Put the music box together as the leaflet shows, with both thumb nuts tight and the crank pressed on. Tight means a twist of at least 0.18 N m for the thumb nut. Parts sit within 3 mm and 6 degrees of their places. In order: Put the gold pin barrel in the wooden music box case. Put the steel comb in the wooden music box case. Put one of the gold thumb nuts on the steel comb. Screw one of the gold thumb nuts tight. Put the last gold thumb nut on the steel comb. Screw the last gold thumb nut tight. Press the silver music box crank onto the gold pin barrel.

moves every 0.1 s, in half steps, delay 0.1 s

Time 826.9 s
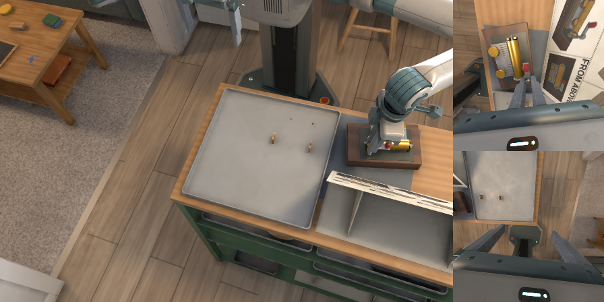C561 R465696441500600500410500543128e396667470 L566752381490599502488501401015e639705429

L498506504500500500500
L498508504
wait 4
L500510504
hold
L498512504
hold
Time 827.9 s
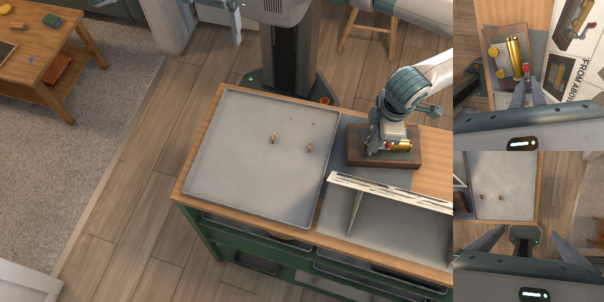C561 R465696441500600500410500543128e396667470 L566752381490599501488500401015e639705430

L498514504
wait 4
L500510504
L500508504
L500504504
L500500504
L500498504
L498496504
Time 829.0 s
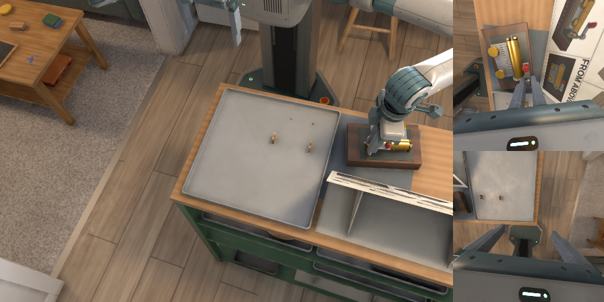C561 R465696441500600500410500544128e396667470 L566752381490599501488500401015e639705430

L498494504
hold
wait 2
L500496504500500500521
hold
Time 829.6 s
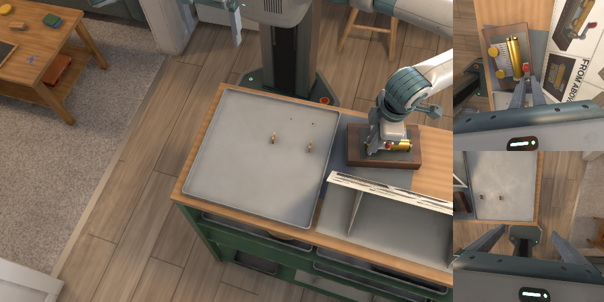C561 R466696440500600500410500543128e396667470 L566752381490599502488500401015e639705430

hold
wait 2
L500496502e498492498
L498488502
L498478504
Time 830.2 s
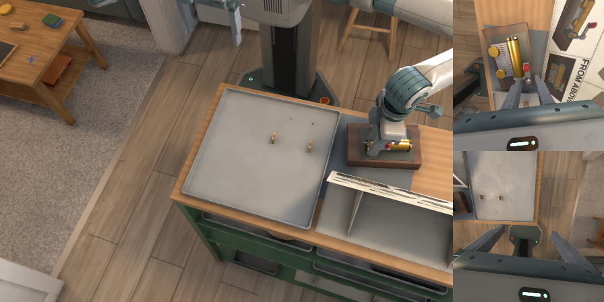C561 R465696441500600500410500543128e396667470 L566752381490599502488501401036e639705430

L498468504500500500504
L498458504
L498450504500500500509
L493448510498502498500
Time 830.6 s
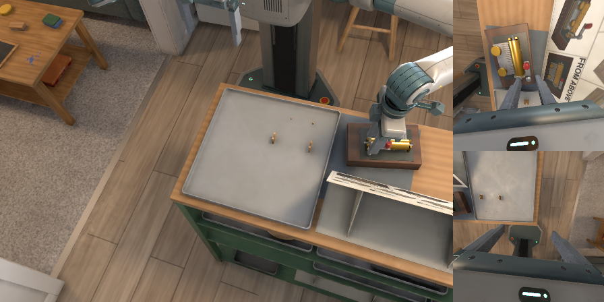C561 R465696441500600500410500543128e396666470 L566748381490599502488501401040e638703429

L487448519498504496524
L478452533498508494500
L470454542498512492528
L465458550499514490500e473472478
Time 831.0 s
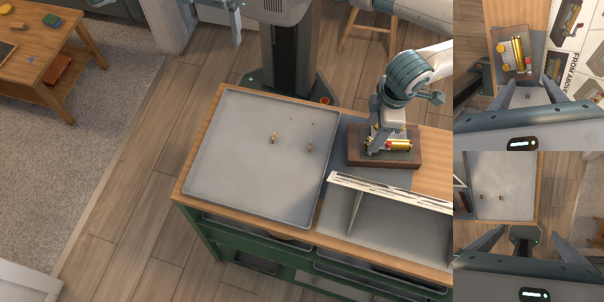C561 R465696441500600500410500543128e396666470 L564740383491600501486500401073e637701427

L461460554499516490520
L461462552499514490500
L465464548499514490508
L472472538
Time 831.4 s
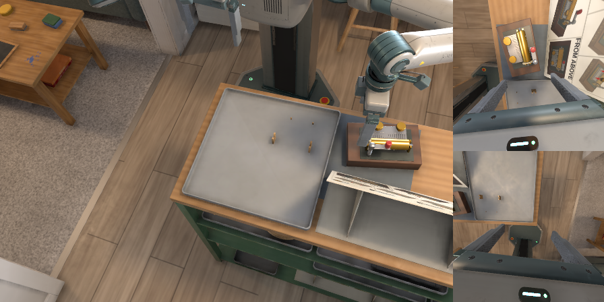C561 R465696441500600500410500543128e396667470 L558734390496600501478500402120e633696424

L480480529500508496500
L487488517500504498500
hold
hold
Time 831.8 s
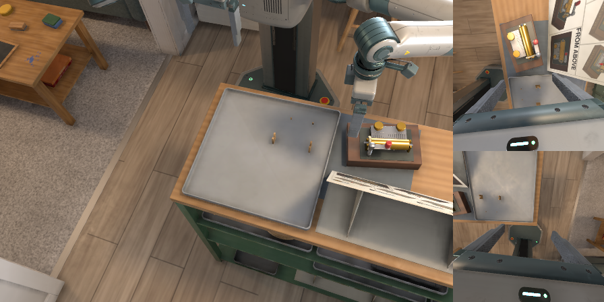C561 R465696441500600500410500543128e396667470 L555731395500600500474500404128e629693422

hold
hold
hold
hold
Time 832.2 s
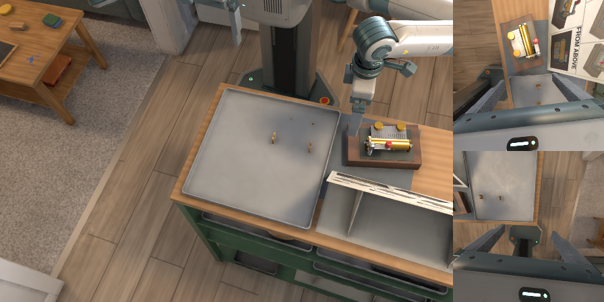C561 R465696441500600500410500543128e396667470 L554730396500600500473500404128e629693421

hold
L498498504
hold
hold
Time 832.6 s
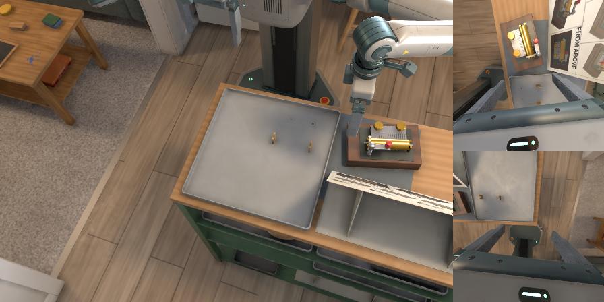C561 R465696441500600500410500543128e396667470 L554731396500600500473500404128e629693421

done
